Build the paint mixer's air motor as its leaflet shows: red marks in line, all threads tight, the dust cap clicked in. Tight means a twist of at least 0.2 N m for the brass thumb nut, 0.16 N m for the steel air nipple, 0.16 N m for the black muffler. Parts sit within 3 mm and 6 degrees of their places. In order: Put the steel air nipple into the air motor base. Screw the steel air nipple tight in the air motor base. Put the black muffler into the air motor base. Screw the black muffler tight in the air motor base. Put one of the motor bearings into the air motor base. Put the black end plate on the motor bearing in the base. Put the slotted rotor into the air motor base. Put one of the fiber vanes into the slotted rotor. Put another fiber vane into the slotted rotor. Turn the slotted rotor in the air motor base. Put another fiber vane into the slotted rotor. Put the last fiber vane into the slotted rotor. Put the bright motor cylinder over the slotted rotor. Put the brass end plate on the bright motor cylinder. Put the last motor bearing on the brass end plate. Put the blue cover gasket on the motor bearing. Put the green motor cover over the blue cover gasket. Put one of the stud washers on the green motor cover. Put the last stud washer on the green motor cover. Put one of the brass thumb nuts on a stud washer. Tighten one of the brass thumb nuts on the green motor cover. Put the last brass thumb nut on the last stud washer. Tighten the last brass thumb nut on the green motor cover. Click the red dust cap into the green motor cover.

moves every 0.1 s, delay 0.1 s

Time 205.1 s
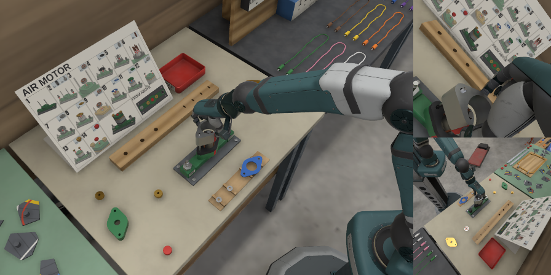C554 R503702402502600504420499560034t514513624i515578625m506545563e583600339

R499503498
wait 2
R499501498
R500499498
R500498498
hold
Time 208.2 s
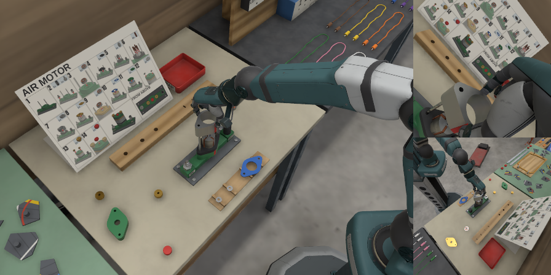C554 R503689403502600504420499560033t516513625i516579625m506545563e588597334

hold
hold
R497494488500498500500
R492492474499496500500
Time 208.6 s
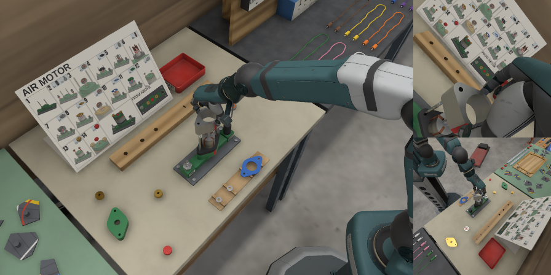C554 R503688403502600504420499560033t516513625i516579625m506545563e588597334

R487495460499493501500
R485503452499492501500
R484516450499491501500
R485527452499491500500
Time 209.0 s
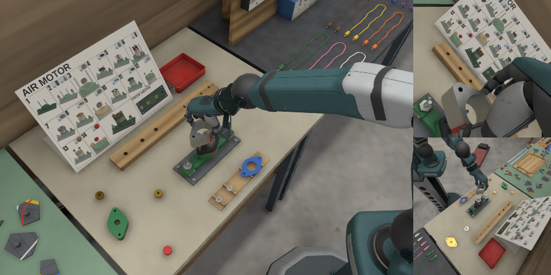C554 R499688389501600504415499553033t516513625i516579625m506545563e589596330

R486536455499492500500
R486540458499492501500
R487540458499492501500
R487540457499492501500
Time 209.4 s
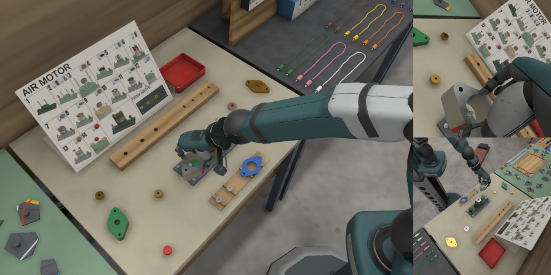C554 R493701371500600503410499543033t516513625i516579625m506545563e584597328

R487538459499493501500
R488536463499493500500
R491528473499495500500
R494520482499497500500
